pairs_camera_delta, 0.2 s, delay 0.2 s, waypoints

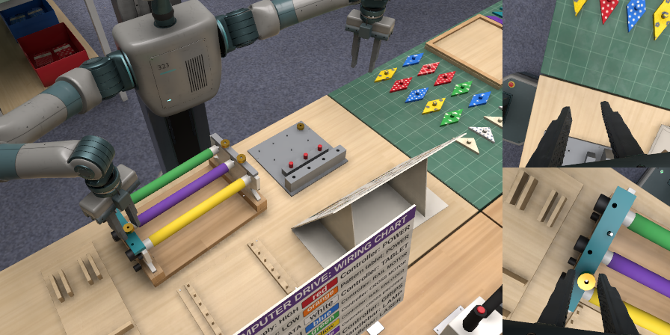R -299 147 1048, 6 64 76, 54 -66 52, 34. L 351 -322 1354, 6 64 76, 86 36 -37, 45. Base. Camera 1902, -6 -65 -76

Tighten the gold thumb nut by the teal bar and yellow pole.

R: position x=+0 y=+1 z=+0 rotation rx=+0.0 ry=+0.1 rz=+0.1 grip=-34 | L: position x=+1 y=+0 z=+0 rotation rx=-0.5 ry=+0.0 rz=+0.5 | base forward=+0 left=+0 turn_left=+0.0
